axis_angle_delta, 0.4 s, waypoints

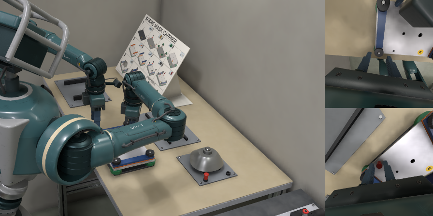R 486 -24 49, 1 0 -100, -80 -60 0, 26. L 392 73 92, 0 1 -100, -52 -85 -1, 43. Base. Camera -585 -1004 1002, 68 54 -50, 65 -76 6

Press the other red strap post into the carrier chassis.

right position: 0.0 0.0 -0.1; rotation: -0.61 0.79 0.08 0.2; gripper: 3.7
left position: 0.0 0.0 -0.1
base: 0.0 0.0 0.0
